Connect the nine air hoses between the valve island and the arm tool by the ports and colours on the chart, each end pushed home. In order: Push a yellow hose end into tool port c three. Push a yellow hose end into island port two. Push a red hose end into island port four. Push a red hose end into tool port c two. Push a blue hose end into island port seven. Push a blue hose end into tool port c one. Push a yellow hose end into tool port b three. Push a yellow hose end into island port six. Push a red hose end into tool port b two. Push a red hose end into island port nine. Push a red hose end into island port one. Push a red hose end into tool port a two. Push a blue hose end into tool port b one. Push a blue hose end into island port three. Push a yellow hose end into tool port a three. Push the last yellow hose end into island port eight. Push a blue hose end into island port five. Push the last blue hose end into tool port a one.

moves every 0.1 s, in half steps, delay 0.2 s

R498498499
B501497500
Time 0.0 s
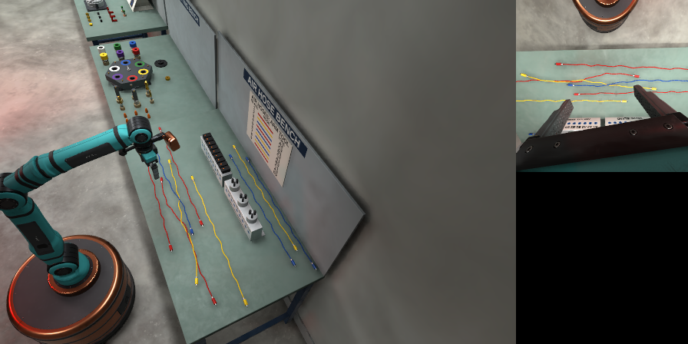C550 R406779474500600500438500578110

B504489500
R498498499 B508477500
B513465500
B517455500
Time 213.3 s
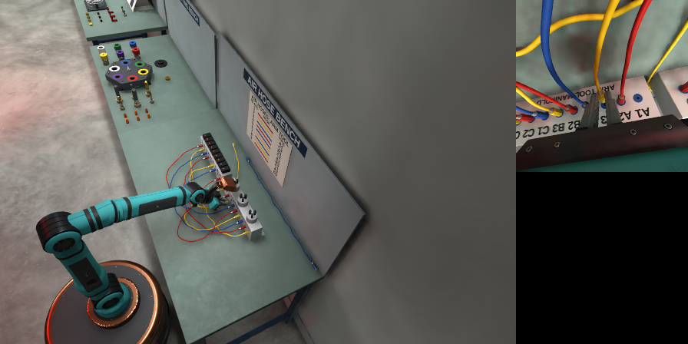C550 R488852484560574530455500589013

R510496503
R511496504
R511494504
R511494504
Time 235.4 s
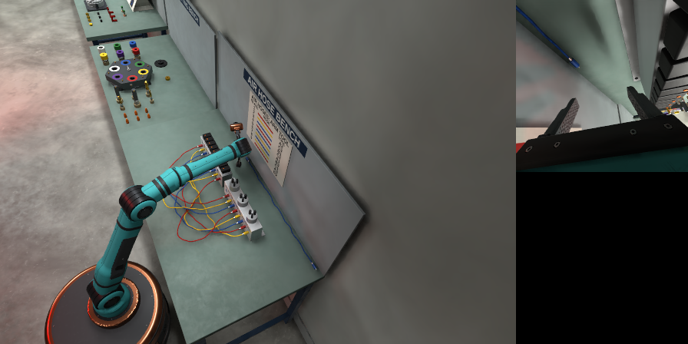C550 R500837562487577563404507471088

R515562506
R510542503
R506524501
R503514502
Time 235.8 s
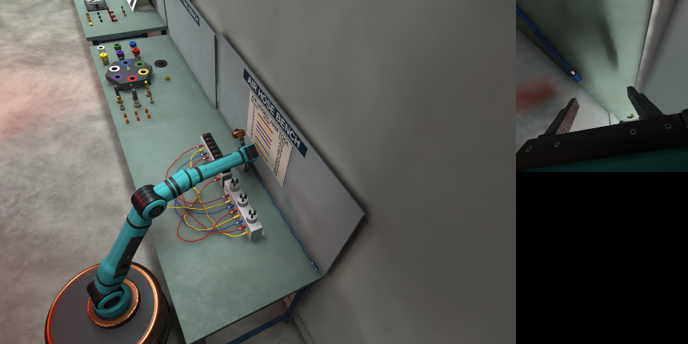C550 R503849564480577561408507461088

hold
R500502500
hold
hold
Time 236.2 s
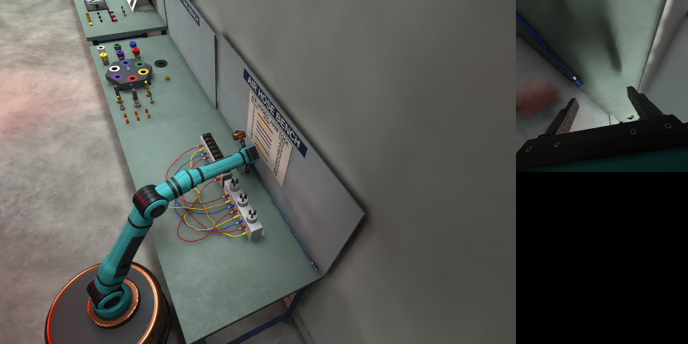C550 R504851564480577561408507461088

R505510503498502499500
R510522506495502497500
R514532508492502498500
R509534508492502498500
R505528503
R502524501497502498500
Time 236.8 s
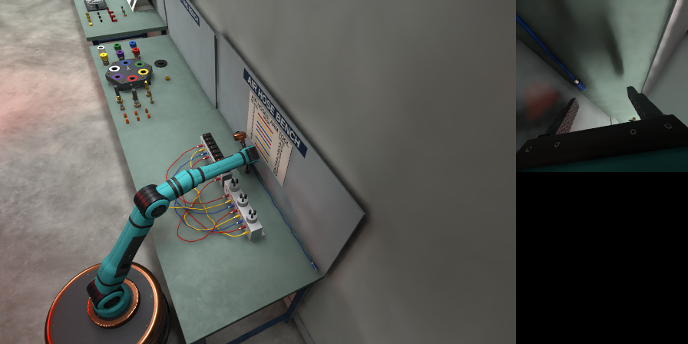C550 R506855566481579559408507461088

R500520500
R500518500
R498514499
R499510497
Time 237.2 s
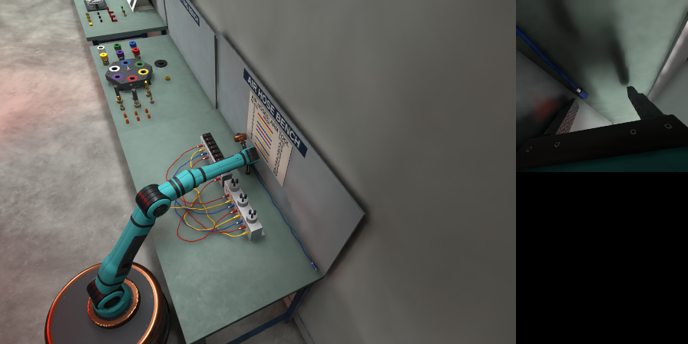C550 R506859566482580558408507462088

hold
hold
hold
R498498499500500500460
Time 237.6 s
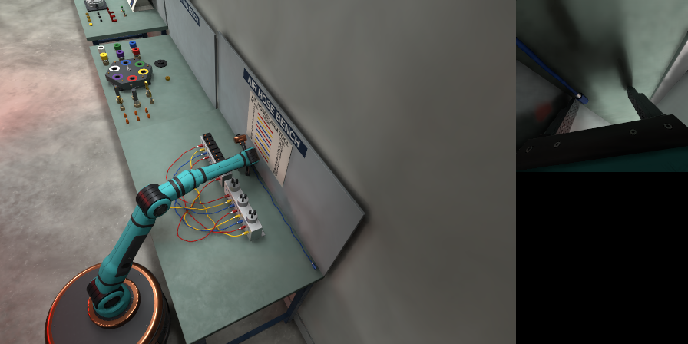C550 R506861566482580558408507462088

R498498499500500500460
R498498499500500500460
R498498499500500500469
hold
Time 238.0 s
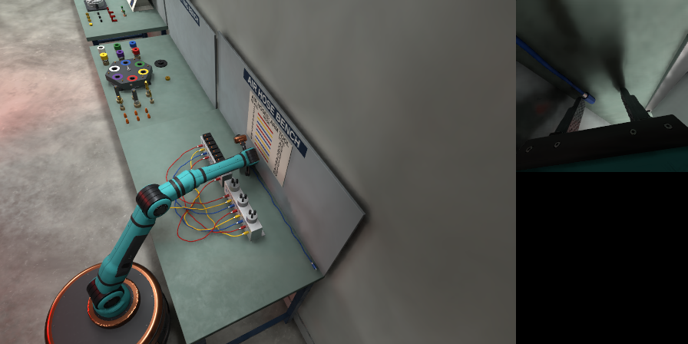C550 R506861566482580558408507462047

hold
hold
hold
hold
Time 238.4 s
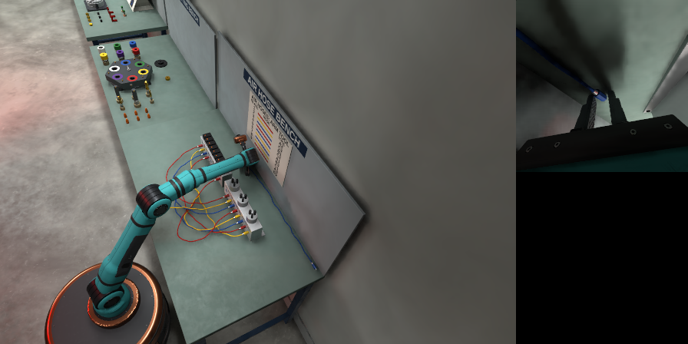C550 R506861566482580558408506462023

R499498497
R500500496501500498477
hold
hold
R499500497500500500500
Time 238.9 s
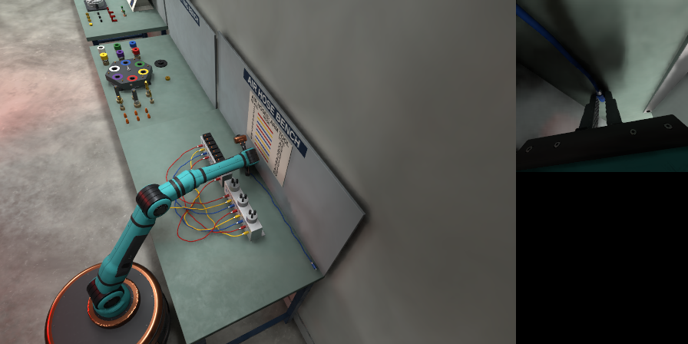C550 R506861566482580558408507462012

R498498499
R495484497
R491464495
R485430489
R479402484
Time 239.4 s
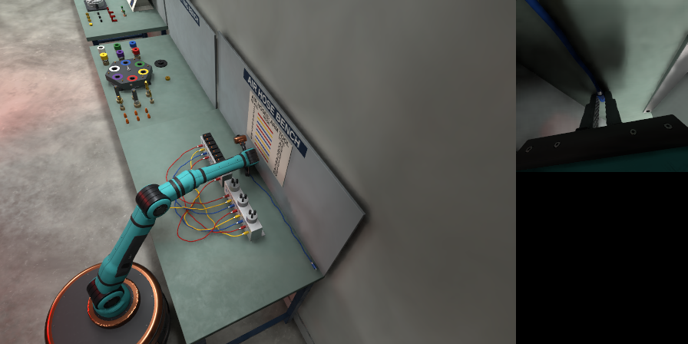C550 R506860565482580558408507462012

R476378477
R478364471
R479356467500502500500
R480352463500508500500
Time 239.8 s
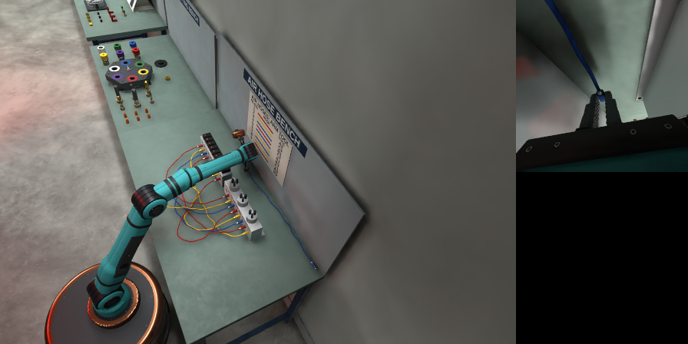C550 R503844563482580558408507462012

R477354459499520502500
R477358457499532502500
R471362454501542503500
R464370450501548503500
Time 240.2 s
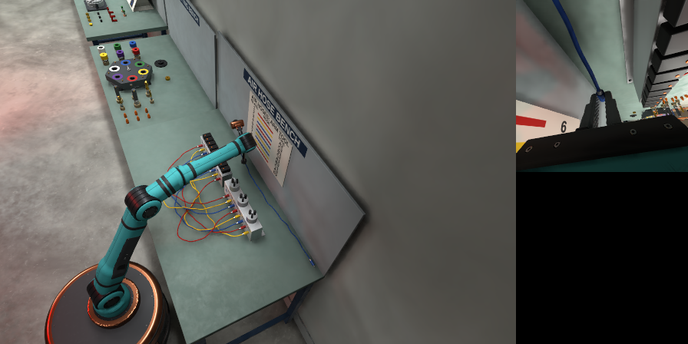C550 R500822557487580559405506470012

R446382446501550503500
R425400441500552500500
R402426441500552500500
R385454443500552500500
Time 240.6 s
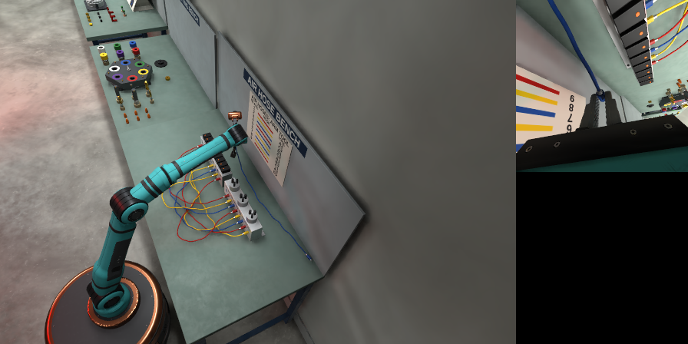C550 R493803549501580560400504495012

R375484449499552502500
R369508455501550503500
R368528461501550503500
R368540465501550503500
